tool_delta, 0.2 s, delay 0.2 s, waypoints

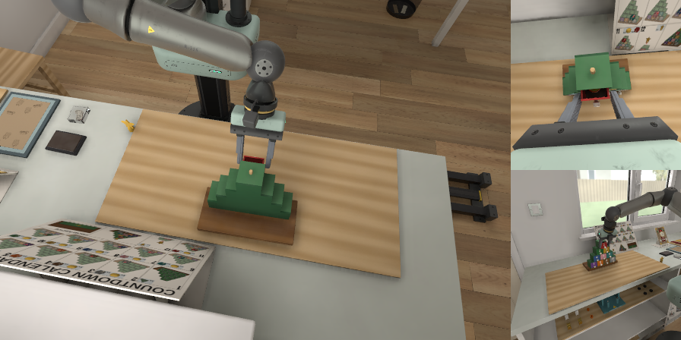R 9 633 350, -8 89 -46, -99 0 16, 55. Base. Camera 819, 2 89 46, 100 -2 0

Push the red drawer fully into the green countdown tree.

R478501499500502500500 B500500500
